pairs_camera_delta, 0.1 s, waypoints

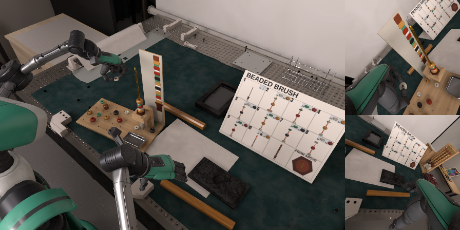R -34 189 755, 1 70 72, 90 -32 30, 96, tips 15 -12 123, 21 106 124, 4 106 125, -13 107 122, -28 104 102. L -229 -144 1041, 1 70 72, -84 40 -38, 8, tips 18 -30 106, 18 -62 108, 7 -45 65, -10 -41 58, -21 -41 52. Base. Camera 1706, -1 -70 -72

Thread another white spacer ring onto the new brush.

R: position x=+0 y=-1 z=+0 rotation rx=+0.1 ry=-0.4 rz=-0.4 | L: position x=+9 y=-21 z=-49 rotation rx=+0.0 ry=-1.9 rz=-1.5 grip=-8 thumb thumb_x=+0 thumb_y=-1 thumb_z=-1 index index_x=+1 index_y=+5 index_z=-2 middle middle_x=+0 middle_y=+0 middle_z=+0 ring ring_x=+0 ring_y=+1 ring_z=+0 little little_x=+1 little_y=+1 little_z=+1 | base forward=+0 left=+0 turn_left=+0.0
